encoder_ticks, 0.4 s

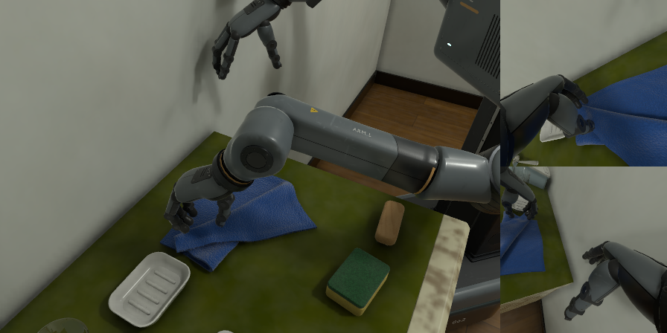R joints 82 59 -58 96 -113 81 -126, 601 -80 912, 0 0 -100, 100 0 0, 96, tips 17 -13 122, 29 106 124, 6 107 125, -18 107 121. L joints 57 38 -35 70 58 -67 1, 749 190 787, 0 1 -100, -88 48 1, 36, tips 17 -21 124, 26 -73 125, 6 -73 125, -15 -72 121. Torso joints 464. Camera 784 658 1320, -18 -72 -67, -97 25 -1
2979,2718,1382,3139,762,2967,618,96,17,-13,122,29,106,124,6,107,125,-18,107,121,2691,2477,1654,2849,2711,1284,2057,36,17,-21,124,26,-73,125,6,-73,125,-15,-72,121,464

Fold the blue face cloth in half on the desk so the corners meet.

2978,2717,1382,3139,761,2966,618,96,17,-13,122,29,106,124,6,107,125,-18,107,121,2568,2582,1708,3096,2814,1234,1984,34,17,-20,124,26,-73,125,6,-73,125,-15,-72,121,465
